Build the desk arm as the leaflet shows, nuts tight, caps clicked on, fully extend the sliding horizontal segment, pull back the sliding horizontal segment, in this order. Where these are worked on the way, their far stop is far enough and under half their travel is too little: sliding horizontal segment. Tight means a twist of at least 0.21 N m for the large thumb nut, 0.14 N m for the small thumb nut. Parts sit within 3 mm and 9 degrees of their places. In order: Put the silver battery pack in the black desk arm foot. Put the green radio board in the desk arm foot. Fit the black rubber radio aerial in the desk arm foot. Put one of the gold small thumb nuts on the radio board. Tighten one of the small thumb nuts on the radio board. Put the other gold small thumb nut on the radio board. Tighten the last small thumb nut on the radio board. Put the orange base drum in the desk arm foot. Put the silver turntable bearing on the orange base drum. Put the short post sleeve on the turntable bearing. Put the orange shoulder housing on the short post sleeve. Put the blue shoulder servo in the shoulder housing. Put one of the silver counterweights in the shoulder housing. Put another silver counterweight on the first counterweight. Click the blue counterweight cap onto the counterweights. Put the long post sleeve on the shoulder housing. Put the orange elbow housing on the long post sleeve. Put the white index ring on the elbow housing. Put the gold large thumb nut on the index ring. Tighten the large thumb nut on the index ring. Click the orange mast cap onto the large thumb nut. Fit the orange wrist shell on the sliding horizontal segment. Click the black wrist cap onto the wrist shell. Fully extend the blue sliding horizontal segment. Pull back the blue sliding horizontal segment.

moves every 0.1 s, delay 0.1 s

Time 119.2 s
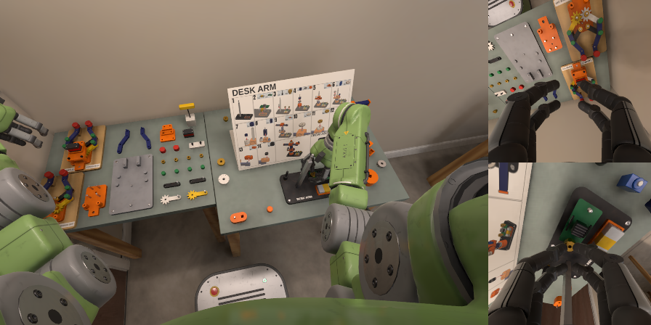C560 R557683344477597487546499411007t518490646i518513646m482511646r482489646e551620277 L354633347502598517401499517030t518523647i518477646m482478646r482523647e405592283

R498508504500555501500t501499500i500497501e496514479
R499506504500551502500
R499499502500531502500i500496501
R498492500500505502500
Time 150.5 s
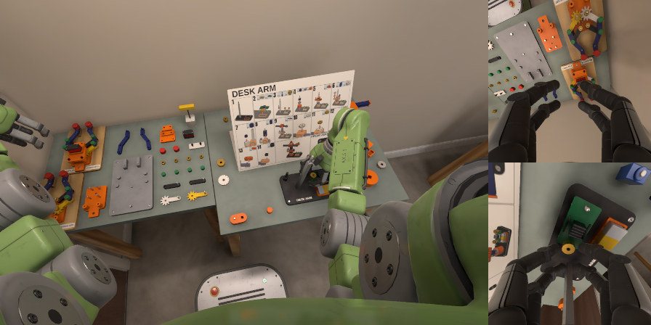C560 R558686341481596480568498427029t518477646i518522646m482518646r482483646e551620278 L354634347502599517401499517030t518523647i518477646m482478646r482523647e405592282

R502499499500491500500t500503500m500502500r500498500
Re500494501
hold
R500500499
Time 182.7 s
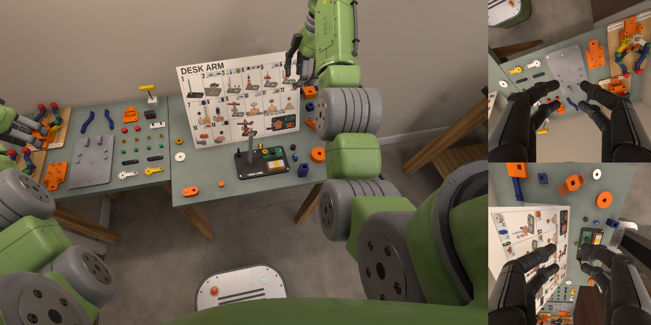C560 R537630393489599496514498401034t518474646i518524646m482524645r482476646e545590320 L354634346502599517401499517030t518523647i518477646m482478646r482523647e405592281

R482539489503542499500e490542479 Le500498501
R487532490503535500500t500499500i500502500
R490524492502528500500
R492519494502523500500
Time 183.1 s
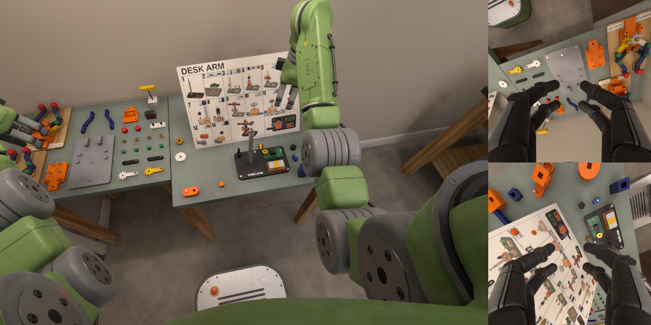C560 R531643390490599506464502407043t518470647i518529647m482529647r482471647e542605313 L354634347502599517401499517030t518523647i518477646m482478646r482523647e406591281

R492520495502521501500
R492519495502521501500
R492519494502521502500
R493519494502522502500
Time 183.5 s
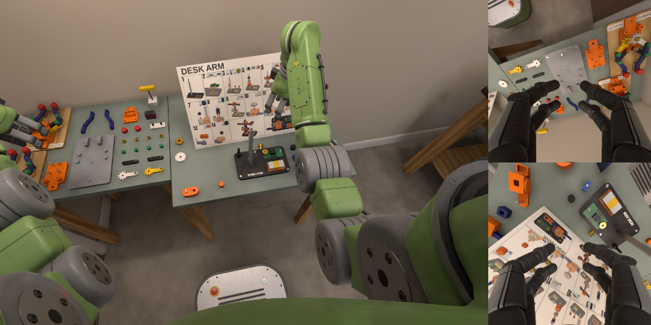C560 R527651388492599512438504422043t518471647i518529646m482529647r482471647e540614308 L354634347502599517401499517030t518523647i518477646m482478646r482523647e406591281

R493520494502522502500
R492520494503521502500
R491522493503521502500
R491523493503521503500
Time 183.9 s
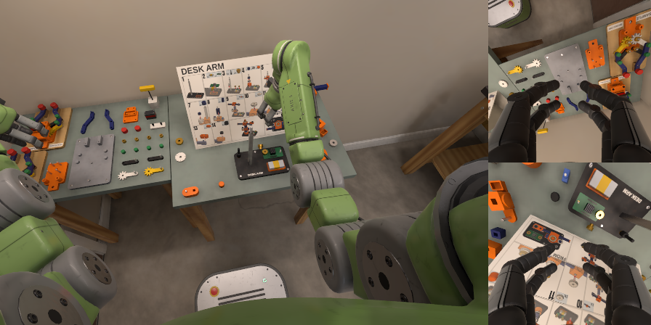C560 R524660387494598517417505445043t518471647i518529646m482529647r482471647e538622303 L354634347502599517401499517030t518523647i518477646m482478646r482523647e405591281

R490524493503522503500
R486532492504526504500
R483538490504529505500
R484537490504525505500
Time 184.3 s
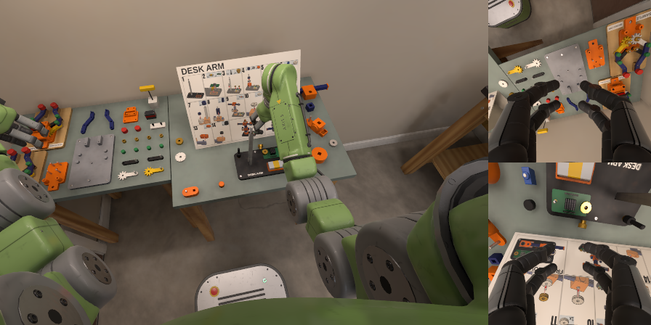C560 R518673384496597524403502477043t518471647i518529646m482529647r482471647e537630296 L354634347502599517401499517030t518523647i518477646m482478646r482523647e405591281

R488528493503517504500
R494515496502509503500
R498505498501503501500
hold
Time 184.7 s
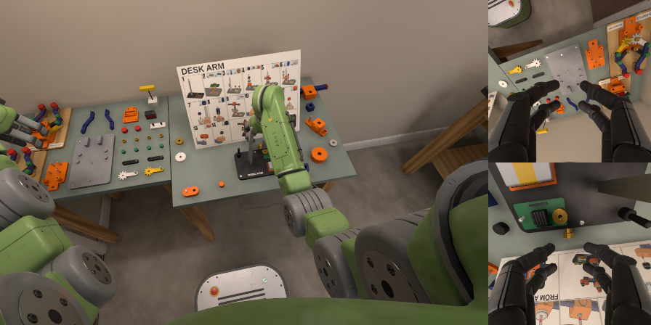C560 R515680382497596527400499494043t518471647i518529646m482529647r482471647e536633292 L354634347502599517401499517030t518523647i518477646m482478646r482523647e406591281

hold
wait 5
R502500500
hold
R502499500
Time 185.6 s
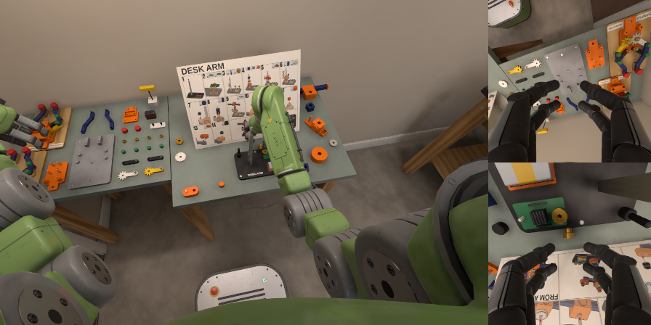C560 R515680382497596527400499493043t518471647i518529646m482529647r482471647e536633293 L354634347502599517401499517030t518523647i518477646m482478646r482523647e406591281

hold
hold
R501509498
R502519497500501501500
R502524497
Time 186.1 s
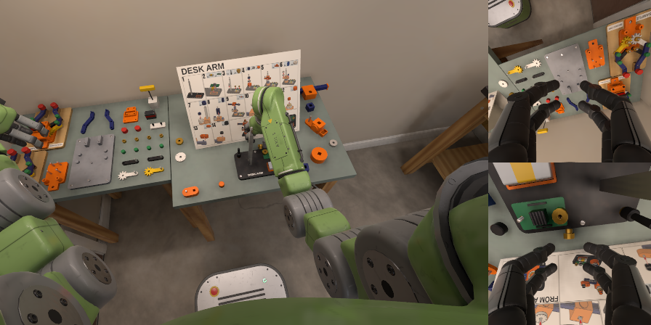C560 R515684382497596527400499494043t518471647i518529646m482529647r482471647e536634292 L354634347502599517401499517030t518523647i518477646m482478646r482523647e406591281

R501521498
R501513498
R500504499501500500500
hold
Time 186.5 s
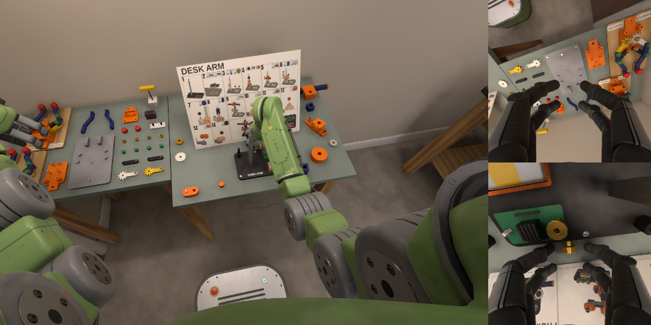C560 R515690382497596527400498494043t518471647i518529646m482529647r482471647e537635291 L354634347502599517401499517030t518523647i518477646m482478646r482523647e406591281

R501499499
hold
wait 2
R501499500t500506500i500495500m500494500r500506500
R501499501t500512500i500489500m500489500r500512500
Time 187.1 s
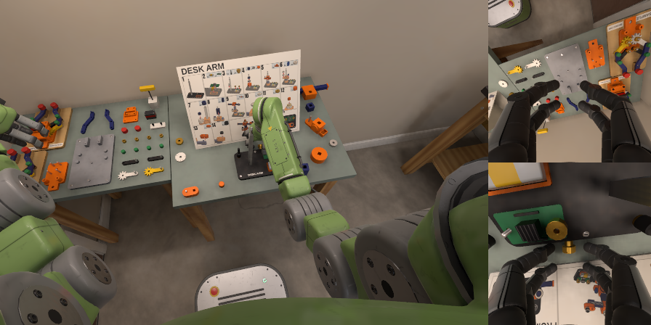C560 R515690382497596527400498494041t518472647i518528646m482528647r482472647e537635291 L354634347502599517401499517030t518523647i518477646m482478646r482523647e406591281

Rt500512500i500488500m500488500r500512500
Rt500511500i500488500m500488500r500512500
R501499499t500506500i500495500m500494500r500506500
Rt500501499i500499499m500499499r500502499
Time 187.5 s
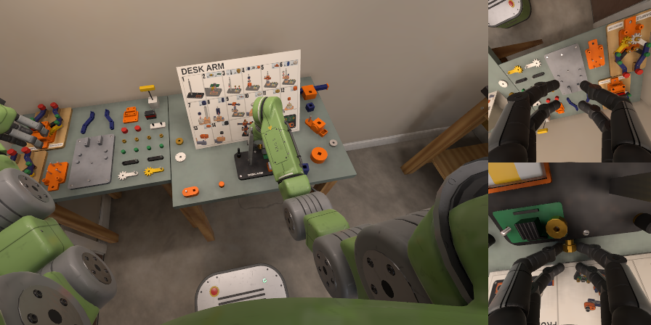C560 R515690382497596527400498494017t518484647i518518647m482515647r482486647e537635291 L354634347502599517401499517030t518523647i518477646m482478646r482523647e406591281

Rt500511495i500484493m500486494r500514494
Rt500519491i500471486m500475487r500525487
Rt500521489i500469484m500474485r500526485
Rt500522490i500470485m500480489r500519489
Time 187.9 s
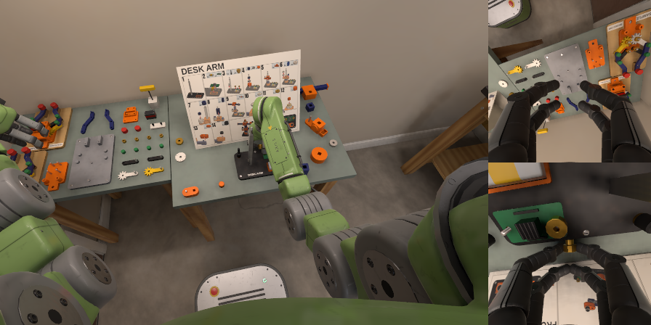C560 R515690382497596527400498494014t518486646i518516646m482505642r482495642e537635291 L354634347502599517401499517030t518523647i518477646m482478646r482523647e406591281

Rt500520491i500472487m500482491r500517491
Rm500483491
Rt500519491i500473487m500484491r500516491
Rt500518492i500474488m500485492r500515492
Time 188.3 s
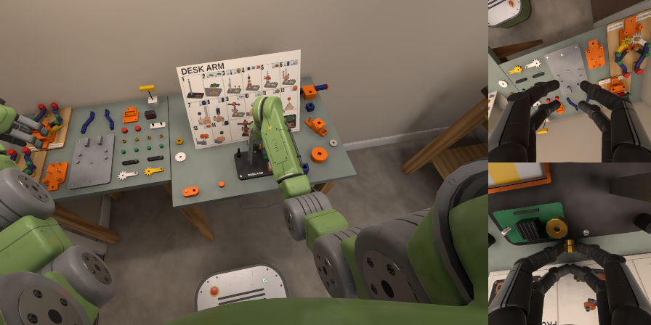C560 R515690382497596527400498494014t518486646i518516646m482505643r482495643e536635291 L354634347502599517401499517030t518523647i518477646m482478646r482523647e406591281

Ri500475489m500486493r500514493
Rt500517493
Ri500476489m500487493
R501497499t500516493i500477490m500488494r500513494
R501487499t500515493r500512494
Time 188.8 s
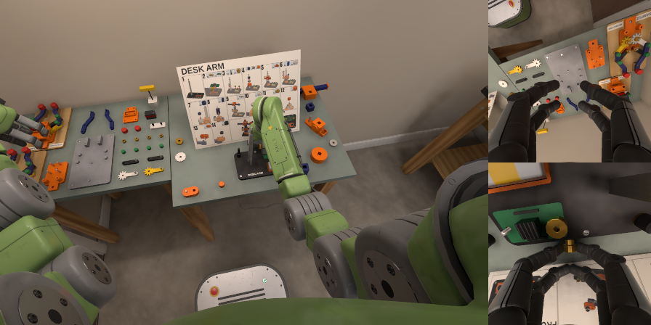C560 R515690382497596527400498494014t518486647i518516646m482505643r482495643e537635291 L354634347502599517401499517030t518523647i518477646m482478646r482523647e406591281

R501474499i500478491m500489495r500511495
R501460499t500514494i500479491m500490495r500510495
R501452499
R501444500i500480491
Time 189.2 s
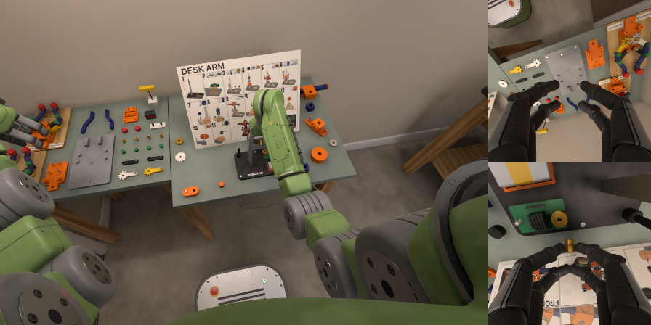C560 R515678382497596528400498494015t518486647i518516646m482506643r482494643e536633292 L354634347502599517401499517030t518523647i518477646m482478646r482523647e406591281

R499440500i500480492m500491496
R496437500
R490439499
R476446497t500513495i500481492r500509496
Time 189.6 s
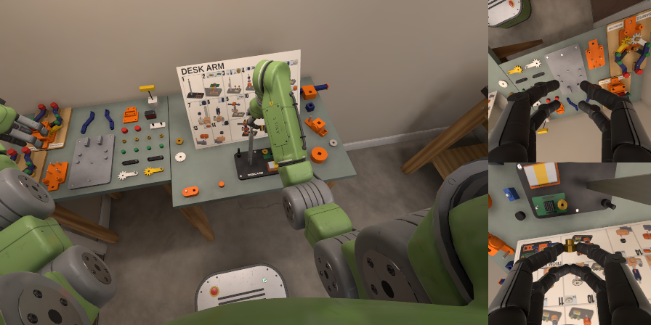C560 R514654382497596528400498494015t518486647i518516646m482506643r482495643e534624298 L354634347502599517401499517030t518523647i518477646m482478646r482523647e405591281

R460459493500500500500
R448478490505499500500m500492496
R444497486511499501500r500508496
R449517478519498502500
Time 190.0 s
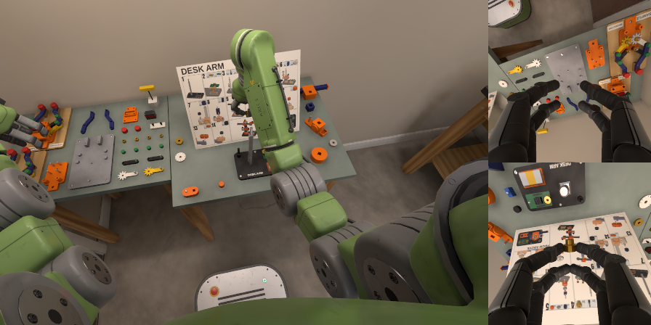C560 R497640380497595532400499494015t518486647i518516646m482506643r482494643e525621298 L354634347502599517401499517030t518523647i518477646m482478646r482523647e406591281

R458529471524497502500t500512495i500482493m500493497r500507497
R473531471523497503500i500483493
R486527476520497503500
R493525480517497503500
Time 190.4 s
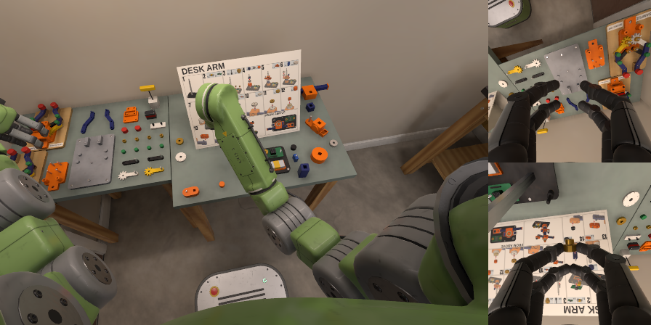C560 R481650370493581559401499490015t518486647i518516646m482506643r482494643e529636278 L354634347502599517401499517030t518523647i518477646m482478646r482523647e406591282

R493526482516498503500
R492526482516498503500
R493526482516498503500
R493525481516498503500
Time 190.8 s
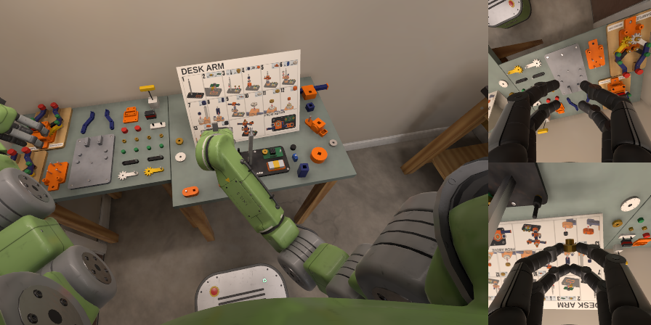C560 R477661363489565575401498487015t518486647i518516646m482506643r482494643e538643264 L354634347502599517401499517030t518523647i518477646m482478646r482523647e406591282

R493526480516498503500
R491533476518498503500
R489540474519497503500
R490540478514497503500
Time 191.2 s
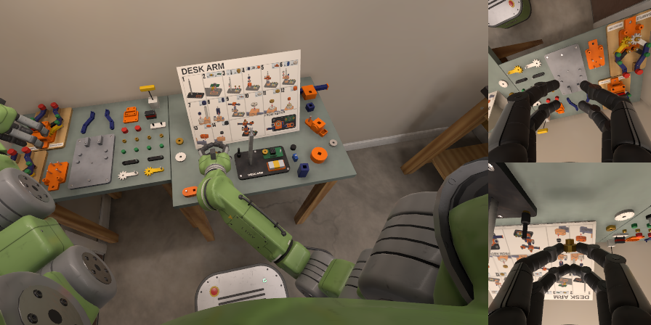C560 R473673355485545588401498484015t518486647i518516646m482506643r482494643e546646256 L354634347502599517401499517030t518523647i518477646m482478646r482523647e406591282

R493531486508498502500
R498517494
R500506497501499501500
hold
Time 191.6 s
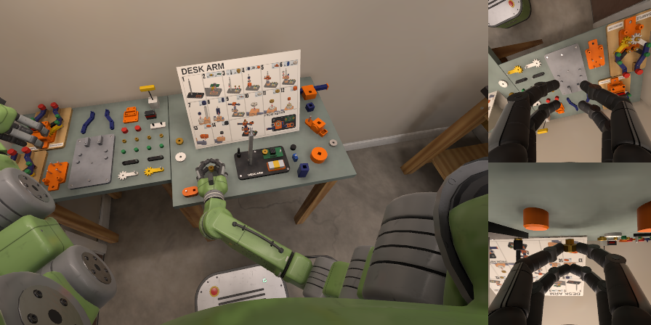C560 R471683351482535592402498482015t518486647i518516646m482506643r482494643e547646256 L354634347502599517401499517030t518523647i518477646m482478646r482523647e406591282

hold
hold
hold
hold
R501502500
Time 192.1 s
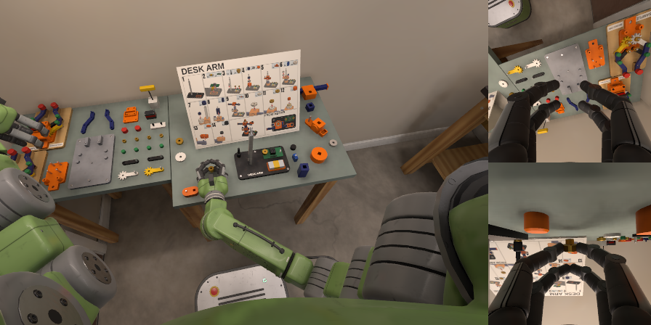C560 R471683351481535592402498481015t518486647i518516646m482506643r482494643e547646255 L354634347502599517401499517030t518523647i518477646m482478646r482523647e406591282

R501504499
R501506499
R501506499
R500505499
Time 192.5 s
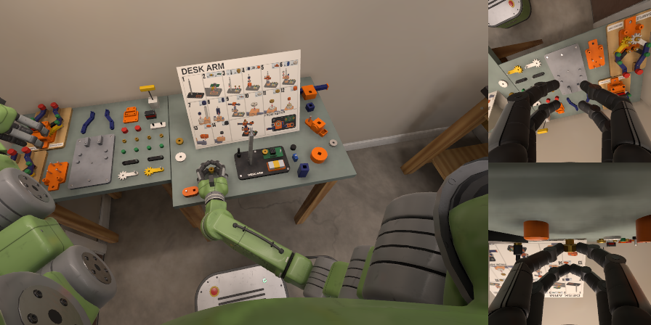C560 R471686351481535592402498481015t518486647i518516646m482506643r482494643e547646256 L354634347502599517401499517030t518523647i518477646m482478646r482523647e406591282

R500505499
R500505499
R501504499
R501503499
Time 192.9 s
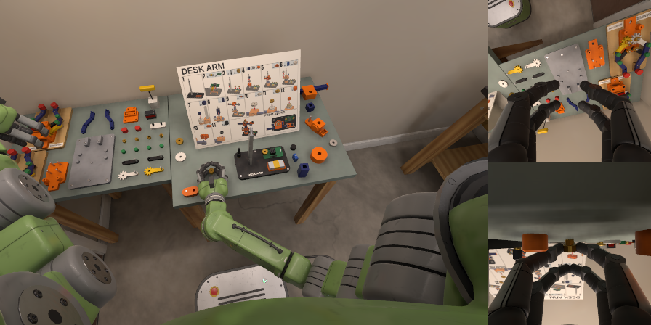C560 R470687350481535592402498481015t518486647i518516646m482506643r482494643e546647256 L354634347502599517401499517030t518523647i518477646m482478646r482523647e406591282

R501499500
R501498500
hold
hold
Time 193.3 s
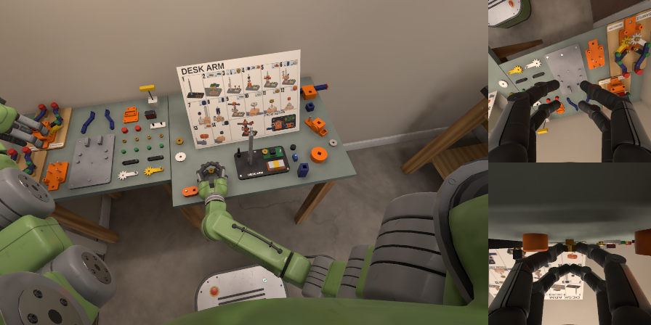C560 R470687350481535592402498481015t518486647i518516646m482506643r482494643e546647256 L354634347502599517401499517030t518523647i518477646m482478646r482523647e406591282

hold
hold
Rt500506498i500492498m500497499r500503499
Rt499500500i500499500m500499500r500501500
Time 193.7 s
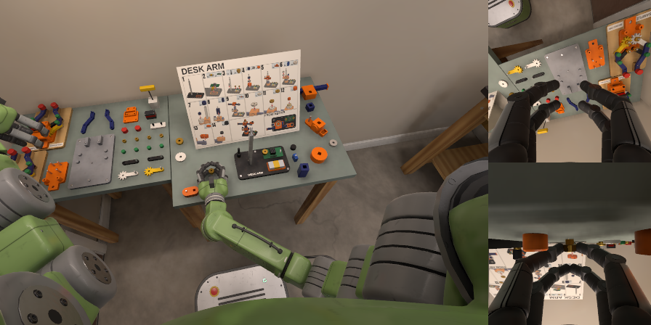C560 R470687350481535592402498481015t518485647i518517646m482506643r482494644e546647256 L354634347502599517401499517030t518523647i518477646m482478646r482523647e406591282

Rt500499500i500501500m500501500r500499500
Rt500498500i500501500m500502500r500498500
Ri500502500m500502500r500498500
Rt500498500i500502500m500503500r500497500
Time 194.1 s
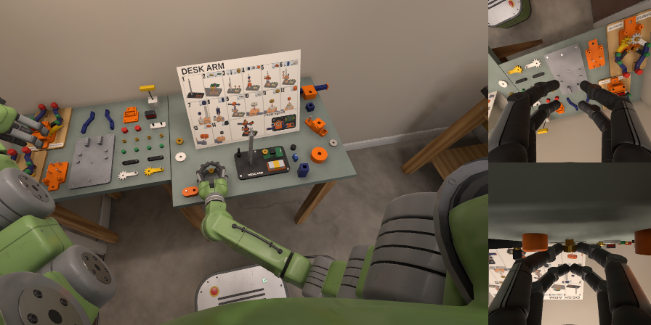C560 R470687350481535592402498481020t518483647i518519647m482508644r482492644e546647256 L354634347502599517401499517030t518523647i518477646m482478646r482523647e406591282

Rt500493499i500508499m500512501r500488501
Rt501490500i500510500m500516502r500484502
Rt501492500i500507500m500514502r500485502
Ri500503500m500509501
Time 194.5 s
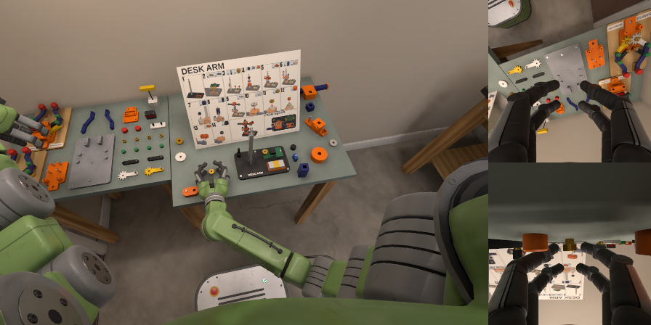C560 R470687350481535592402498481038t518474647i518527647m482522646r482478646e546647256 L354634347502599517401499517030t518523647i518477646m482478646r482523647e406591282

Rm500505501r500495501
hold
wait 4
R502498499
R503496498
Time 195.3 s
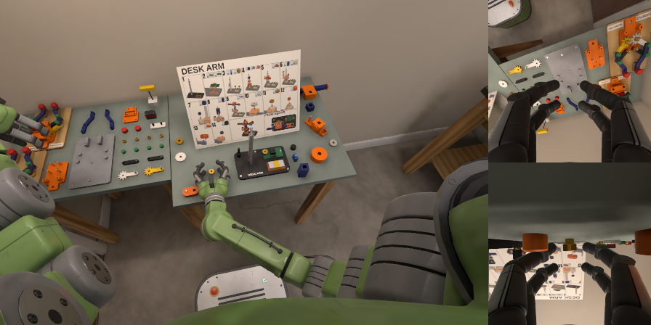C560 R470687350481535592402498481039t519473647i518528647m482527647r482473647e547647256 L354634347502599517401499517030t518523647i518477646m482478646r482523647e406591282

R506492489500501500500
R511489481499501500500
R518487482496500499500
R523485489492500498500
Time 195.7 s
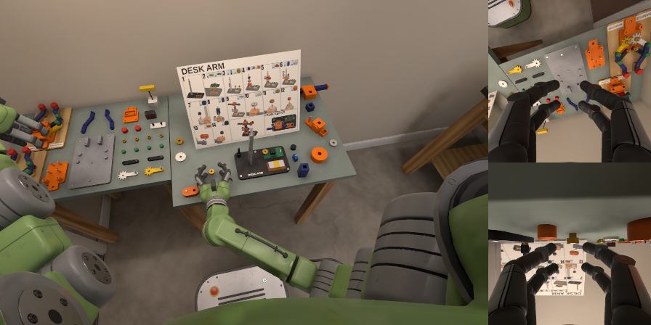C560 R474683345482538591402498481039t519472647i518528647m482527647r482473647e552646253 L354634347502599517401499517030t518523647i518477646m482478646r482523647e406591282

R525485493490500498500
R524485495490500498500
R526484497487501497500
R527483498484501497500
